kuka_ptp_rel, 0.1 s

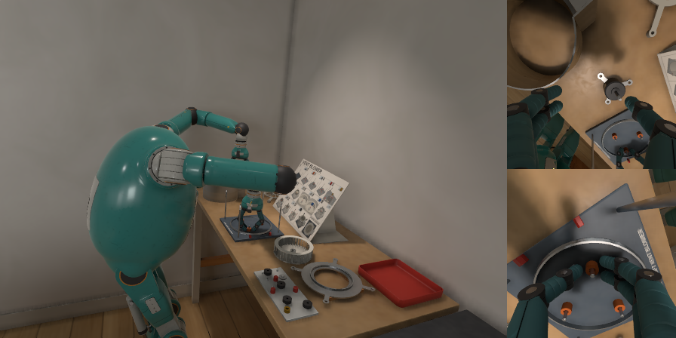R joints 91 45 -86 113 83 -72 -63, 380 -47 31, -1 7 -100, -88 48 4, 23, tips 0 -20 145, 12 19 146, -12 20 147. L joints 100 81 -83 111 -78 82 13, 438 278 168, 0 0 -100, 79 -61 0, 86, tips 0 55 146, 12 -48 147, -12 -48 147. Torso joints 468. Base. Camera -115 -1180 615, 39 89 -25, 92 -38 8

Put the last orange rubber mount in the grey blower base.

R: PTP_REL {A1 1.39, A2 0.61, A3 0.26, A4 0.63, A5 1.43, A6 -0.40, A7 0.35}
R: GRIP(29.8)
L: PTP_REL {A1 -0.86, A2 -3.91, A3 -0.66, A4 -1.72, A5 -1.44, A6 -1.50, A7 2.35}
L: GRIP(75.5)
L: SET_thumb({thumb_x 0.0, thumb_y -2.7, thumb_z 0.0})
